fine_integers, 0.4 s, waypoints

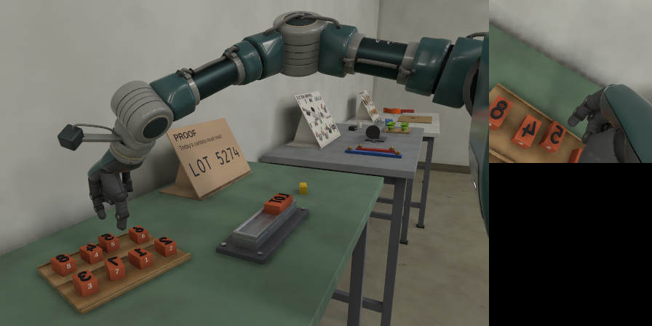R 649 96 980, 1 0 -100, 98 -20 1, 34, tips 15 13 124, 15 80 126, 6 44 74, -10 40 66, -22 39 60. Camera 156 481 1227, 47 -84 -25, -87 -48 -1
64878,9610,98002,24332,19791,109,3373,1516,1338,12437,1545,8035,12569,596,4387,7387,-1009,4037,6607,-2164,3904,5957

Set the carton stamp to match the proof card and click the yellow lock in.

65921,9312,97229,24636,19464,172,2857,1520,1881,12381,1547,7496,12511,598,4388,7398,-1012,4043,6616,-2138,3903,5963
